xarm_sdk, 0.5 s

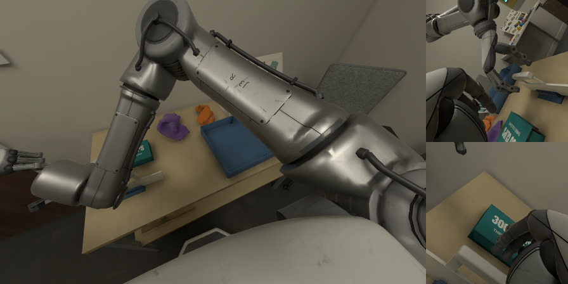R 448 227 109, 0 -2 -100, 100 9 0, 66, tips 12 9 134, 25 91 135, 6 92 136, -12 92 131. L 553 418 152, 22 -52 -82, 38 82 -42, 50, tips 11 -6 134, 16 -96 135, 7 -47 80, -11 -44 71. Base. Camera 126 -23 587, 59 -23 -78, -36 -93 0
right.set_servo_cartesian([447.8, 227.1, 108.7, 180.0, 1.2, 95.4])
right.set_gripper_position(541)
right.move_thumb(11.8, 9.5, 134.2)
right.move_index(25.1, 91.5, 135.5)
right.move_middle(6.4, 92.0, 135.6)
right.move_ring(-11.6, 92.2, 131.4)
left.set_servo_cartesian([552.7, 418.4, 151.8, -153.0, 22.2, 166.0])
left.set_gripper_position(409)
left.move_thumb(11.2, -5.6, 133.8)
left.move_index(16.5, -96.4, 135.2)
left.move_middle(6.8, -47.1, 80.3)
left.move_ring(-10.8, -43.6, 71.4)
base.move(0.0, 0.0, 0.0)

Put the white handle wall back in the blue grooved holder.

right.set_servo_cartesian([447.6, 227.6, 114.7, 180.0, 1.2, 95.4])
right.set_gripper_position(614)
right.move_thumb(11.0, 5.4, 134.1)
right.move_index(25.0, 96.4, 135.4)
right.move_middle(6.4, 96.7, 135.6)
right.move_ring(-11.6, 96.0, 131.3)
left.set_servo_cartesian([552.8, 418.4, 151.7, -153.0, 22.2, 166.0])
left.set_gripper_position(407)
left.move_thumb(11.7, -5.8, 133.8)
left.move_index(15.7, -96.3, 135.2)
left.move_middle(6.8, -47.1, 80.9)
left.move_ring(-10.8, -43.3, 71.9)
